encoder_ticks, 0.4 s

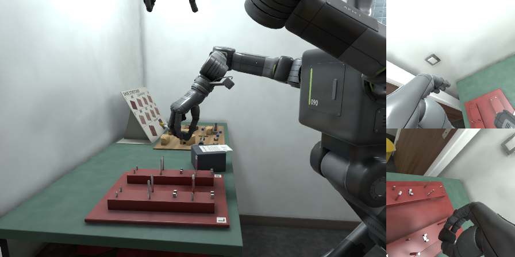R joints 107 40 -105 118 62 -63 60, 468 -90 172, 4 -10 -99, 90 44 -1, 19, tips 15 29 124, 25 63 125, 6 64 125, -10 42 56, -22 42 51. L joints 118 -7 -47 54 52 -116 48, 502 -38 526, 0 -1 -100, -100 0 0, 96, tips 15 12 123, 21 -106 124, 4 -106 125, -13 -107 122, -28 -104 102. Torso joints 296. Base. Camera 522 677 361, -10 -97 -22, -99 10 0
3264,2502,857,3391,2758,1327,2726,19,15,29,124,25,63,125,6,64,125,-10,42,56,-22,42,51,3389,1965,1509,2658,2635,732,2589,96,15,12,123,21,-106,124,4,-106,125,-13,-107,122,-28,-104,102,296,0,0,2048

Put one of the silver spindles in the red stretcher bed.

3263,2506,856,3390,2758,1330,2722,5,19,60,110,21,45,118,5,48,117,-11,41,57,-22,42,51,3391,1959,1506,2648,2633,737,2586,96,15,12,123,21,-106,124,4,-106,125,-13,-107,122,-28,-104,102,296,0,22,2079
